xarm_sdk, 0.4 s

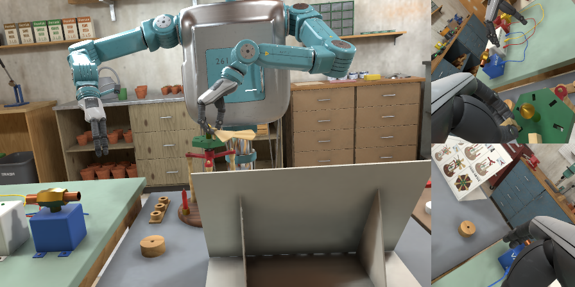R 458 -379 243, 0 1 -100, 93 37 0, 96, tips 15 -12 123, 22 106 124, 4 106 125. L 423 -71 265, -3 -2 -100, -52 85 0, 8, tips 15 -35 124, 21 -57 126, 4 -58 125. Base. Camera 1400 2 469, -97 -7 -25, -5 100 -8
right.set_servo_cartesian([458.1, -379.2, 242.8, 179.8, -0.2, 111.6])
right.set_gripper_position(850)
right.move_thumb(15.0, -12.2, 122.7)
right.move_index(21.5, 105.5, 124.3)
right.move_middle(4.1, 106.2, 125.4)
left.set_servo_cartesian([423.4, -71.3, 264.7, 179.9, -2.0, -148.4])
left.set_gripper_position(69)
left.move_thumb(15.1, -34.6, 124.5)
left.move_index(21.0, -56.7, 125.9)
left.move_middle(3.7, -58.0, 124.6)
base.move(0.0, 0.0, 0.0)

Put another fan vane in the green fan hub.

right.set_servo_cartesian([458.0, -379.2, 242.8, 179.8, -0.2, 111.6])
right.move_thumb(15.1, -12.3, 122.7)
right.move_index(21.4, 105.6, 124.6)
right.move_middle(4.1, 106.4, 125.3)
left.set_servo_cartesian([423.5, -71.4, 258.6, 179.9, -1.9, -148.4])
left.set_gripper_position(0)
left.move_thumb(16.8, -44.3, 121.9)
left.move_index(20.4, -49.3, 123.0)
left.move_middle(3.9, -54.8, 123.1)
